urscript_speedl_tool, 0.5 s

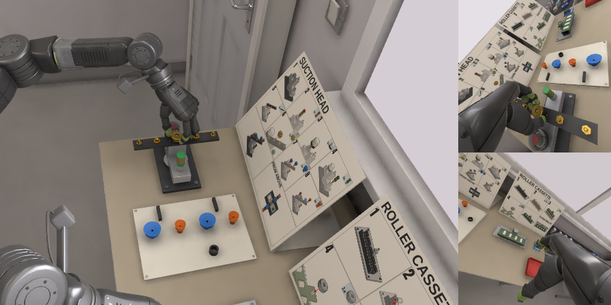R -58 662 238, 0 100 0, 100 0 7, 96, tips 15 -12 123, 21 106 124, 4 106 125, -13 107 122, -28 104 102. L -34 837 806, 1 100 -1, -86 1 51, 23, tips 20 -27 124, 24 -66 125, 5 -63 125, -10 -43 56, -22 -41 51. Base. Camera 954, 8 74 67, 99 -11 0

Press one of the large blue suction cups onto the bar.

speedl(in_tool([0.000, 0.000, 0.000, 0.00, 0.00, 0.00]), a=5) # right
rq_move(0) # right
set_thumb([0.000, 0.000, 0.000]) # right
set_index([0.000, 0.000, 0.000]) # right
set_middle([0.000, 0.000, 0.000]) # right
set_ring([0.000, 0.000, 0.000]) # right
set_little([0.000, 0.000, 0.000]) # right
speedl(in_tool([0.092, -0.036, -0.031, -0.01, 0.00, -0.03]), a=5) # left
rq_move(117) # left
set_thumb([-0.006, 0.033, 0.000]) # left
set_index([0.000, -0.036, 0.000]) # left
set_middle([0.001, -0.038, 0.000]) # left
set_ring([0.001, 0.003, 0.009]) # left
set_little([0.001, 0.004, 0.010]) # left
set_base([0.000, 0.000, 0.000])
